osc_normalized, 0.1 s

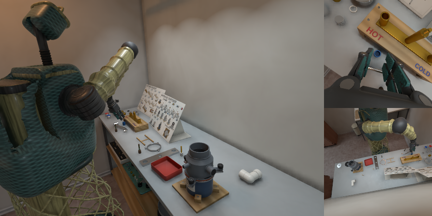R 655 242 92, 44 -4 -90, -10 -99 0, 36. Base. Camera -395 -957 667, 77 55 -32, 56 -83 -7

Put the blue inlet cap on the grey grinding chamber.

[0.013, -0.003, -0.060, 0.000, 0.000, 0.000, 0.35, 0.000, 0.000, 0.000]
